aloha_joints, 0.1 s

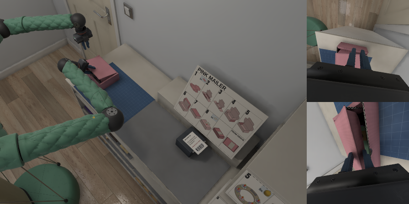R joints 78 19 -94 108 31 -88 4, 771 117 92, 70 -2 -71, -71 2 -70, 28. L joints 74 45 -71 95 79 -98 -44, 840 264 152, 0 0 -100, 100 -2 0, 14. Torso joints 735. Base. Camera 365 -914 1253, 38 41 -83, 74 -68 0
[1.295, 0.785, -1.244, 1.656, 1.380, -1.709, -0.770, 0.13, 1.359, 0.325, -1.647, 1.889, 0.544, -1.541, 0.077, 0.26, 0.735, 0.000, 0.000, 0.000]

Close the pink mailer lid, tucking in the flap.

[1.296, 0.786, -1.244, 1.657, 1.380, -1.709, -0.769, 0.13, 1.352, 0.325, -1.602, 1.868, 0.687, -1.543, 0.025, 0.45, 0.735, 0.000, 0.000, 0.000]
